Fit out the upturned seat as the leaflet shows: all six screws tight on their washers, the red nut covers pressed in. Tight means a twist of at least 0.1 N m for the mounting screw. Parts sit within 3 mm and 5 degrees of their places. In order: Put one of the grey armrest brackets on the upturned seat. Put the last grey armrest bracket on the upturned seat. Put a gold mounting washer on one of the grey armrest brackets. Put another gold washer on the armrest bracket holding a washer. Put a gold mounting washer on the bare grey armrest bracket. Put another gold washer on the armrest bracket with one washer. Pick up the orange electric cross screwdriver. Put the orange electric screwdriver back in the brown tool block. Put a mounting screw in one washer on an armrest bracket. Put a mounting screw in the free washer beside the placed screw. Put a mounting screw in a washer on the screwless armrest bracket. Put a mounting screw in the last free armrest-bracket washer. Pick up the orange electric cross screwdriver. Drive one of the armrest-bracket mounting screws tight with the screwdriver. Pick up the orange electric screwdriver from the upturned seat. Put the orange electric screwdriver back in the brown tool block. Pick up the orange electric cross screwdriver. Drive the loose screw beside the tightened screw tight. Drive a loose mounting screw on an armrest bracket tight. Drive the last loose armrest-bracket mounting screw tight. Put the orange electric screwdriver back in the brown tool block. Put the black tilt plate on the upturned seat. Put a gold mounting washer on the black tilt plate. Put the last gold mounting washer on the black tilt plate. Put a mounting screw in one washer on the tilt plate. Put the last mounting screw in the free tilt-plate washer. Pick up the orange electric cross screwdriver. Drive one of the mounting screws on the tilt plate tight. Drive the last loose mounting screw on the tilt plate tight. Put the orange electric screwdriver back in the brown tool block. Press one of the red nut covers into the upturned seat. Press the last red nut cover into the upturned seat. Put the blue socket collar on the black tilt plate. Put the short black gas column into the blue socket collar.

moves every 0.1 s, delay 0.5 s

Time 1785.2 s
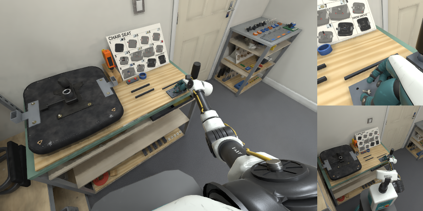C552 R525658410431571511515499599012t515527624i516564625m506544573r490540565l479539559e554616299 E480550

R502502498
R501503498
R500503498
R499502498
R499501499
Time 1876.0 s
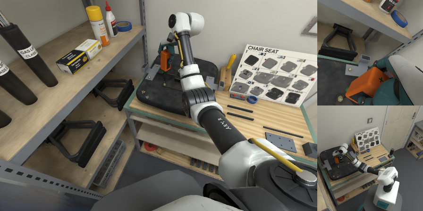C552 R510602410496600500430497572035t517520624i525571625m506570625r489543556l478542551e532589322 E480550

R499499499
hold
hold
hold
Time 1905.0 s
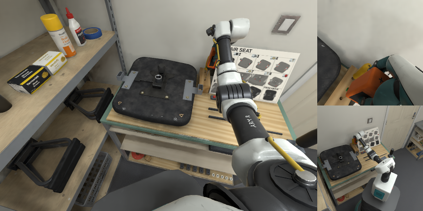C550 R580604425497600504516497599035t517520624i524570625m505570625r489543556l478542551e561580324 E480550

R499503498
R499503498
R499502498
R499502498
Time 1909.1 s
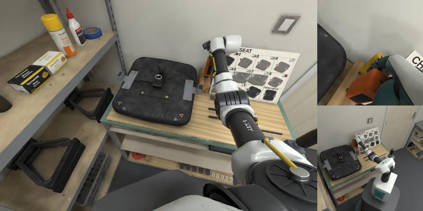C550 R580619425497600504516497599067t515505624i524587626m506587625r490542560l478541554e561586322 E480550

Rr500500501
hold
R500497498
R500493498
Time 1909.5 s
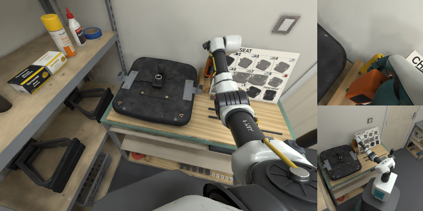C550 R580619425497600504516497599067t515506625i523588626m506588625r490540565l478540558e561586322 E480550

R500487498
R500479498
R499473498
R499468498
R498468498
R499469498
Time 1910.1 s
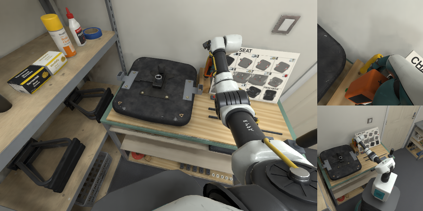C550 R580618425497600504516497599067t515506624i523588626m506588625r490540566l479539559e561586322 E480550

R499473498
R499478498
R499483499
R499489499
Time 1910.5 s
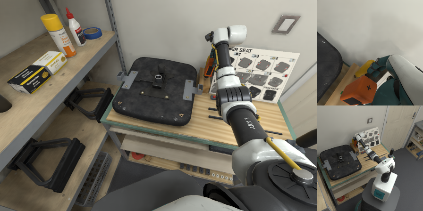C550 R581608425497600504516496599067t515506624i523588626m506588625r490540566l479539559e561583323 E480550

hold
hold
R502499490500499499500t500509500i500491500m500490500
R506500481500498499500t500512500i500489500m500488500
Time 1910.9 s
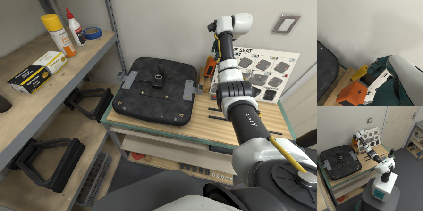C550 R580599425497600504516496599067t515506624i523588626m506588625r490540566l479539559e561578325 E480550

R513503470499497499500t500511500i500489500m500488500
R516504464499496499500t500510500i500488500m500489500
R517510460499496499500t500509500i500494500m500495500
R515516461499496499500t500503500i500494500m500495500
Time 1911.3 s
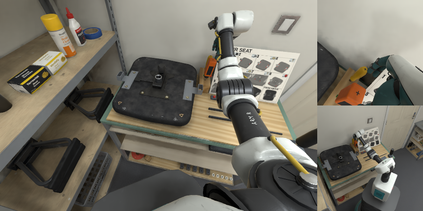C550 R580597425497600504516497599067t515506624i523588626m506588625r490540566l479539559e560577326 E480550

R511527467499496499500t500504500
R507536475t500502499i500496499m500497499
R504543483499499501500t500509498i500495499m500495499r500500498l500500498
R503545489t500501500i500501500m501500500r500501500l500500501
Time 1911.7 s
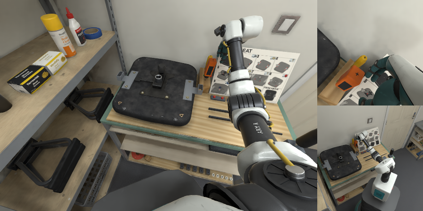C550 R586599414499600503511497599038t515519625i524572626m506572625r490540566l479539559e571586318 E480550

R501547492m500501501r500500501l500500501
R500549494r500500501l500500501
R500547496i500501500m500501500
R501545498
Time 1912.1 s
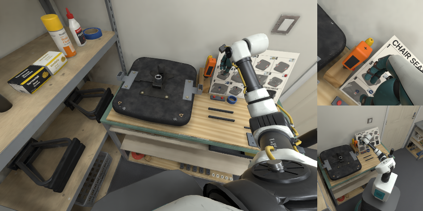C550 R590612402501600502507497600028t515524624i523568625m506568625r490540566l479539559e588593303 E480550

R501539500
R501534501
R500526500
R500518499
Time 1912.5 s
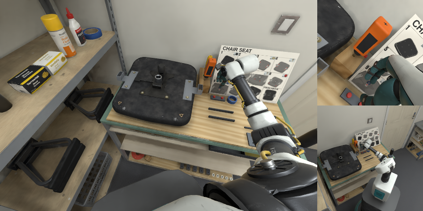C550 R591632399500600502507498600028t515525624i524569625m506569626r490540566l479539560e590598295 E480550

R499509499
hold
hold
hold
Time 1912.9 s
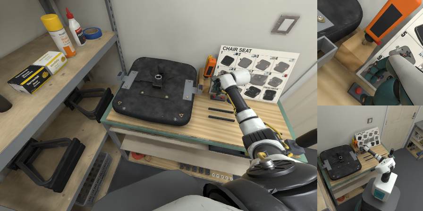C550 R592648400500600502507498600029t515525624i524569625m506569625r490540566l479539560e585604294 E480550

R499499499
R500502498
R500504498
R500504498
R500504499
R500504499
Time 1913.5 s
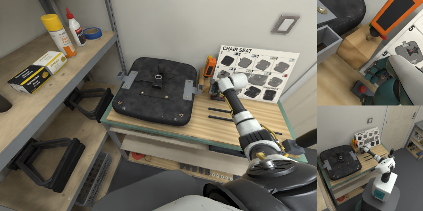C550 R592652400500600502507498600029t515525624i524569625m506569625r490540566l479539560e583606294 E480550

R500504499
R499502499
R499501499
R500501499
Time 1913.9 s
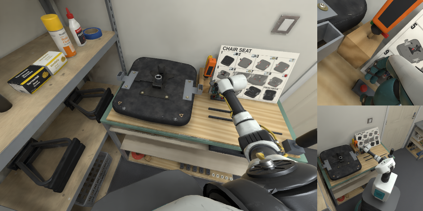C550 R592654400500600502507498600029t515525624i524569625m506569625r490540566l479539560e583606294 E480550

hold
hold
hold
Rt500506500i500495500m500495500
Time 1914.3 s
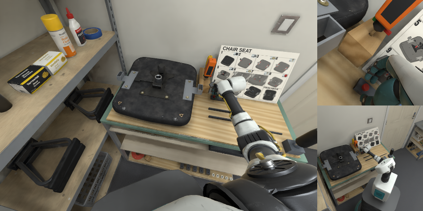C550 R592656400500600502507498600029t515525624i524569625m506569625r490540566l479539560e582607294 E480550

hold
Ri500495500m500495500
Rt500504500i500495500m500495500
Rt500504500i500495500m500495500
Rt500504500i500495500m500495500
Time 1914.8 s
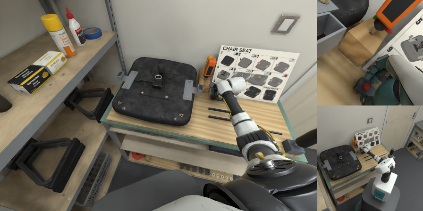C550 R592657400500600502507498600029t515525624i524569625m506569625r490540566l479539560e581607294 E480550

Rt500505500i500495500m500495500
Rt500505500i500495500m500495500
R499498498t500502499i500498499m500499499
R499498498t500507497i499497498m500497498r500500498l500500498
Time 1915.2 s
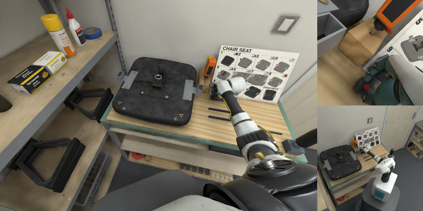C550 R592657400500600502507498600017t515531624i524563625m506563625r490540566l479539560e581607294 E480550

Rt501509496i499497498m499496497r500500497l501500497
Rt501508497r500500497
Rt501508498i499495499r500500497l501501497
Rr500500497
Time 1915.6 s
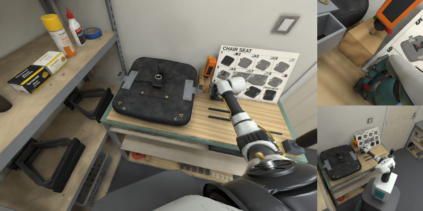C550 R592657400500600502507498600009t515534625i524559626m507558626r490540566l479539560e581607294 E480550

Rr500500497l500500498
Rr500500497l500500498
hold
Rt500508498r500501497l500501498
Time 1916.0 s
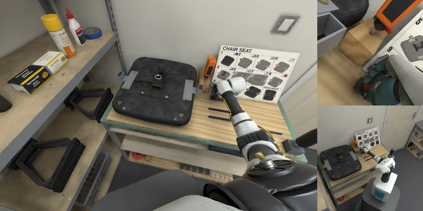C550 R592657400500600502507498600007t515536624i524559625m506558625r490540563l479539557e581607294 E480550

hold
Rt500507498m500497499
Rt500503499i500498499m500499499r500500501
Rt500499500i500501500m500501500r500499501l500499501
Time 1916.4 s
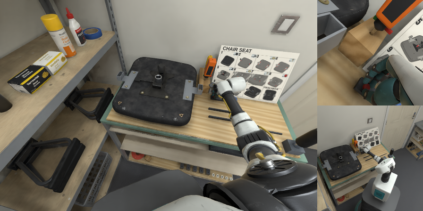C550 R592657400500600502507498600007t515536624i524558626m506558625r490540560l479540554e581607294 E480550

Rt500497500i500503500m500503500
Rt501496500i500505500m500505500
hold
Ri500503500m500502500r500500502l500500502
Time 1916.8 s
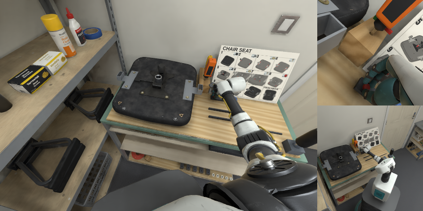C550 R592657400500600502507498600007t515536624i524558626m506558625r490541557l479541552e581607294 E480550

Rt500499500
Rm500500501r500501504
Rt499499500r500500504l500500502
Rm501501500r500500504
